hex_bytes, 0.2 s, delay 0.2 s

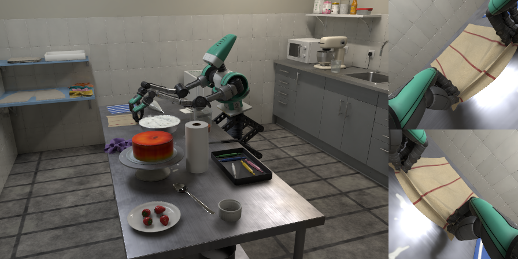R -448 739 2428, 0 100 0, -83 0 -56, 0, tips 15 41 124, 22 51 126, 2 47 125, -12 47 122, -28 49 109. L -395 739 2246, 0 100 0, 100 0 7, 0, tips 13 -40 125, 23 -49 125, 4 -50 125, -12 -47 122, -28 -49 109. Base. Camera 1594, 0 34 94, 100 1 0

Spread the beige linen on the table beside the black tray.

8007FC7CD800800800FFF8008008008008008008008008008008008008008008007F88017C7800800800FFF800800800800800800800800800800800800800800800800800800
